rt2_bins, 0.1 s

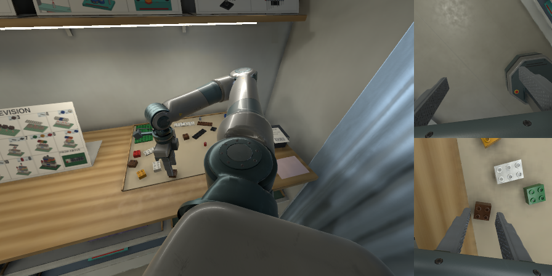R 342 -416 57, -1 0 -100, 27 -96 -1, 46. L 495 489 425, 0 0 -100, 0 -100 0, 128. Base. Head -72 41. Camera 78 -81 579, 23 -72 -66, -95 -30 0

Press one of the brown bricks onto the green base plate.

0 128 128 128 128 128 128 163 128 128 128 128 128 128 0 128 128 128 128 128
